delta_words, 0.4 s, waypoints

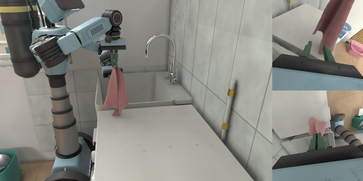R -105 281 966, 0 100 0, -99 0 -11, 4. L -105 425 1080, 37 50 -78, -90 0 -43, 38. Camera 1427, 0 40 92, 100 1 0

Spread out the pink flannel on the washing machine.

R right 0 tipaway 0 close 4 L right 5 down 2 near 5 cw 1 open 3
